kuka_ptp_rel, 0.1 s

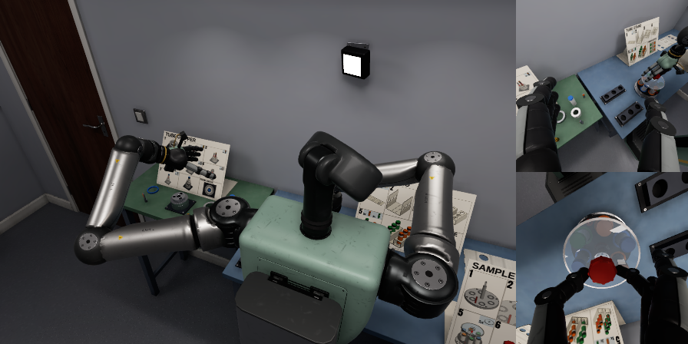R joints 105 2 -107 111 -69 7 127, 385 51 164, 1 1 -100, 33 95 1, 37, tips 0 -27 145, 23 80 145, 0 27 147, -23 78 145. L joints 97 132 -63 121 -66 47 157, 319 500 452, 70 -46 -54, -58 -81 -6, 126, tips 0 76 145, 23 -74 147, 0 -74 147, -23 -74 147. Torso joints 833. Base. Camera -459 -132 1092, 72 39 -57, 45 -89 -4

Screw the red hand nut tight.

R: PTP_REL {A1 0.28, A2 -0.01, A3 0.32, A4 -0.04, A5 -0.21, A6 0.39, A7 0.03}
R: GRIP(36.8)
R: SET_thumb({thumb_x 0.0, thumb_y -1.7, thumb_z -0.6})
